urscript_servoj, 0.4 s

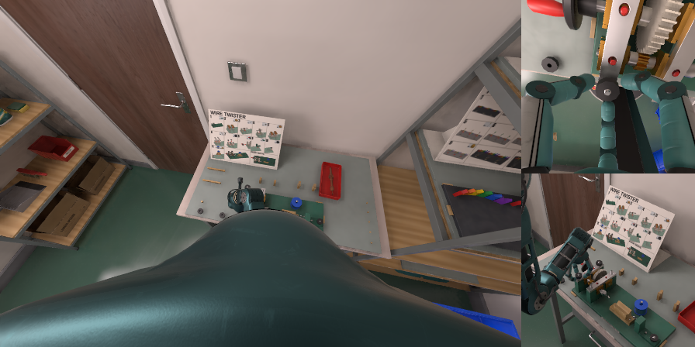R joints -11 -8 111 31 -77 127, 354 110 122, 0 -1 -100, -44 -90 0, 36, tips 0 -27 152, 23 13 152, -23 13 152. Torso joints 841. Base. Camera 96 4 919, 50 3 -87, 7 -100 0
servoj([-0.1961, -0.1477, 1.9300, 0.5446, -1.3462, 2.2224])
rq_move(192)
set_thumb([0.000, -0.027, 0.152])
set_index([0.023, 0.013, 0.152])
set_middle([-0.023, 0.013, 0.152])
set_torso([0.841])
set_base([0.000, 0.000, 0.0000])

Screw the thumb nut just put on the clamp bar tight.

servoj([-0.1453, 0.0096, 1.7665, 0.7177, -1.8485, 1.5599])
set_thumb([0.000, -0.026, 0.152])
set_index([0.022, 0.013, 0.152])
set_middle([-0.022, 0.013, 0.152])
set_base([0.000, 0.000, -0.0003])
